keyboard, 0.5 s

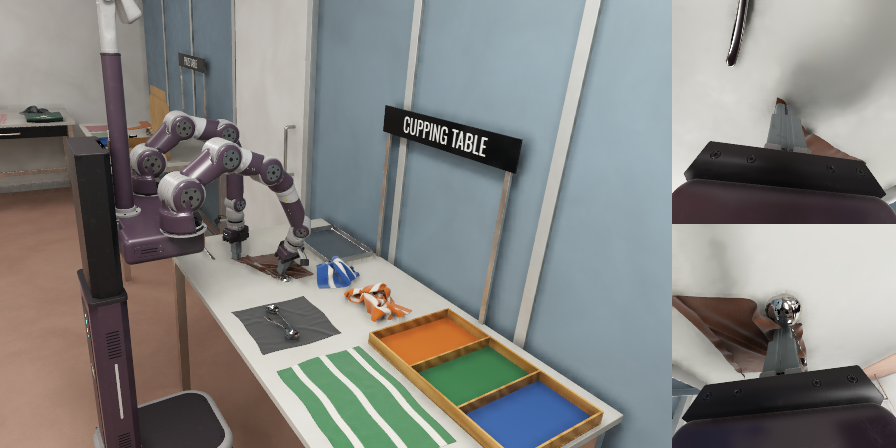R -155 856 1715, -33 90 28, -66 -1 -75, 0. L -348 872 1850, 0 100 0, 62 0 78, 2. Base. Camera 885, 2 36 93, 100 -6 0

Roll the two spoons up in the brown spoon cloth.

R> a5 r10 w3 l1 z11 L> x2
